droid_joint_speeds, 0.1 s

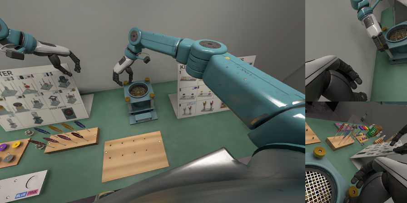R joints 95 10 -88 47 118 -69 -64, 597 -21 159, 1 0 -100, -7 100 0, 31, tips 16 24 124, 22 70 125, 4 70 125. L joints 83 29 -45 68 77 -84 -25, 634 189 253, 0 0 -100, -59 80 0, 19, tips 15 -30 125, 21 -64 126, 4 -64 125. Torso joints 269. Base. Head -19 53. Camera 154 -24 536, 57 -20 -80, -33 -95 0

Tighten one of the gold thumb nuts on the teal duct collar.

[0.00, 0.00, 0.00, 0.00, 0.00, 0.00, 0.00, 0.79, 0.000, 0.000, 0.000, 0.000, 0.000, 0.000, 0.000, 0.000, 0.000, 0.00, 0.00, 0.00, 0.00, 0.00, 0.00, 0.00, 0.80, 0.000, 0.000, 0.000, 0.000, 0.000, 0.000, 0.000, 0.000, 0.000, 0.000, 0.000, 0.000, 0.00, 0.00, 0.00]
